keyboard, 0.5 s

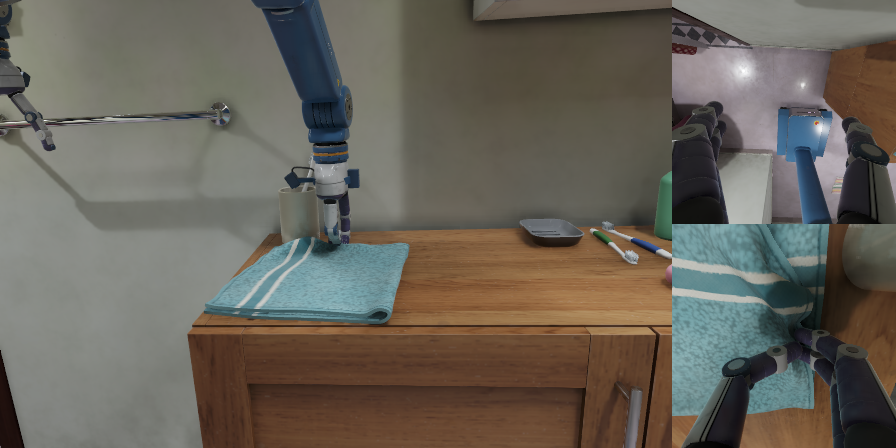R -12 244 806, 1 100 2, 17 -2 98, 0, tips 0 10 135, 12 19 147, -12 19 147. L -595 47 873, 0 100 0, 100 0 -10, 126, tips 0 75 145, 12 -74 147, -12 -74 147. Camera 267, -1 25 97, 100 5 0

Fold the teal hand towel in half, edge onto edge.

R> z4 index 0 18 0 middle 0 21 0
